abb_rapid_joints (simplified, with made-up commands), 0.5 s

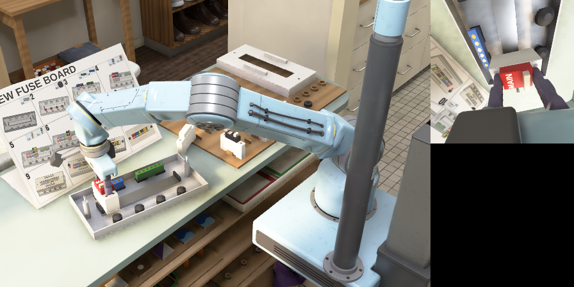R joints -70 56 -51 79 23 78 95, 498 422 89, 0 1 -100, -97 23 0, 44. Torso joints 531. Base. Camera -423 960 948, 56 -58 -59, -72 -69 -1
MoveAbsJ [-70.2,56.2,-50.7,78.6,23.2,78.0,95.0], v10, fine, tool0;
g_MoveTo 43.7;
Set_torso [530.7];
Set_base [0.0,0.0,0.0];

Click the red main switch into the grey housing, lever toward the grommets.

MoveAbsJ [-70.1,58.1,-50.0,79.4,25.5,75.0,95.2], v40, fine, tool0;
g_MoveTo 34.2;
Set_base [0.0,0.2,0.0];
